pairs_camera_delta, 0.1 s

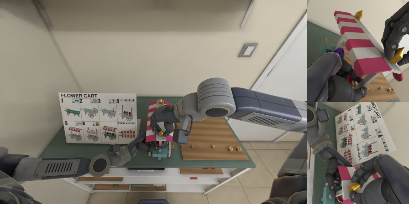R 30 114 406, 1 75 66, -83 -37 42, 12, tips 14 32 124, 24 61 125, 6 58 125, -10 42 56, -22 41 51. L 26 188 472, 96 25 12, -8 66 -75, 0, tips 17 -35 124, 18 -55 126, 7 -45 63, -10 -43 56, -22 -42 51. Base. Head 0 41. Camera 608, 0 -75 -66

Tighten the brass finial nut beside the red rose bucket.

R: position x=+0 y=+0 z=+0 rotation rx=-0.1 ry=+7.1 rz=+6.3 grip=-12 thumb thumb_x=+3 thumb_y=+11 thumb_z=-3 index index_x=-1 index_y=-6 index_z=-2 middle middle_x=+0 middle_y=-3 middle_z=-1 ring ring_x=-1 ring_y=+1 ring_z=-1 little little_x=+0 little_y=+0 little_z=+0 | L: position x=+1 y=+0 z=-1 rotation rx=+0.0 ry=+0.1 rz=+0.0 grip=-1 thumb thumb_x=+3 thumb_y=-18 thumb_z=-6 index index_x=+1 index_y=+16 index_z=-7 middle middle_x=+0 middle_y=+0 middle_z=+0 ring ring_x=+0 ring_y=+0 ring_z=+0 little little_x=+1 little_y=+0 little_z=+0 | base forward=+0 left=+0 turn_left=+0.0
